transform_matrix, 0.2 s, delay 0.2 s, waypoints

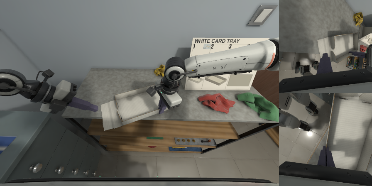R 412 -112 915, 0 1 -100, 94 35 1, 1. L 389 208 973, 20 -54 -82, 28 -77 58, 0. Base. Head 0 49. Camera 148 0 1354, 66 0 -75, 0 -100 0
right matrix: -0.351 0.936 0.005 0.412 0.936 0.351 0.006 -0.112 0.004 0.006 -1.000 0.915; gripper: 0.001
left matrix: 0.938 0.280 0.203 0.389 0.346 -0.767 -0.541 0.208 0.005 0.577 -0.816 0.973; gripper: 0.000
base: 0.000 0.000 0.000
head: 0.000 0.848

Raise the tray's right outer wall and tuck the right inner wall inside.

right matrix: -0.349 0.937 0.002 0.412 0.937 0.349 0.004 -0.112 0.003 0.003 -1.000 0.910; gripper: 0.000
left matrix: 0.938 0.240 0.249 0.337 0.346 -0.654 -0.673 0.217 0.001 0.717 -0.697 0.931
base: 0.001 0.000 0.000
head: 0.003 0.847
